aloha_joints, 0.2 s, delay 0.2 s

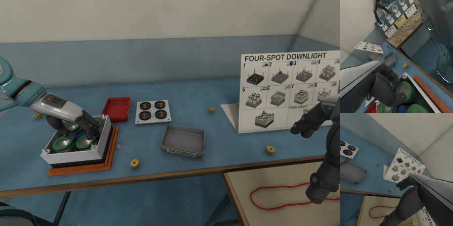R joints 119 28 -62 133 86 -115 99, 399 -93 250, 0 0 -100, 100 0 0, 96, tips 15 -12 123, 21 106 124, 4 106 125. L joints 87 119 -71 130 128 -63 -54, 314 393 118, 0 0 -100, -53 85 0, 32, tips 16 -25 124, 21 -71 125, 4 -73 125. Torso joints 179. Base. Camera 201 39 438, 67 35 -66, 46 -89 0
[1.525, 2.086, -1.243, 2.266, 2.232, -1.106, -0.948, 0.34, 0.016, -0.025, 0.124, 0.021, -0.071, 0.125, 0.004, -0.073, 0.125, 2.080, 0.495, -1.084, 2.322, 1.507, -2.013, 1.729, 1.00, 0.015, -0.012, 0.123, 0.021, 0.106, 0.124, 0.004, 0.106, 0.125, 0.179, 0.000, 0.000, 0.000]

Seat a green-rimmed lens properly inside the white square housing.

[1.523, 2.084, -1.250, 2.265, 2.229, -1.100, -0.951, 0.32, 0.015, -0.024, 0.124, 0.021, -0.070, 0.125, 0.004, -0.069, 0.125, 2.079, 0.495, -1.084, 2.322, 1.506, -2.013, 1.729, 1.00, 0.015, -0.012, 0.123, 0.021, 0.106, 0.124, 0.004, 0.106, 0.125, 0.179, 0.000, 0.000, 0.000]
